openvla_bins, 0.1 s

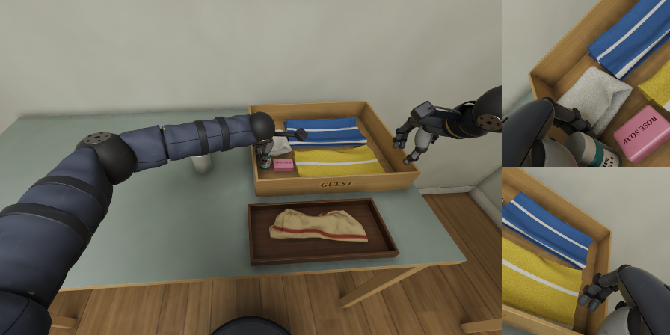R 387 -40 545, -1 66 75, 11 -74 66, 40, tips 15 20 124, 24 74 125, 7 75 125, -10 40 66, -21 39 59. L 47 -41 715, 0 66 75, -11 75 -65, 28, tips 15 -25 124, 24 -69 126, 6 -67 125, -10 -43 56, -22 -42 51. Base. Head 0 49. Camera 577, 0 -66 -75

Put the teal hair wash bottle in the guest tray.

128 128 128 128 128 128 107 128 128 128 128 128 128 128 128 128 128 128 128 128 128 128 128 128 128 128 128 128 36 127 137 130 129 122 129 128 125 129 128 128 128 128 128 128 128 128 128 128 128
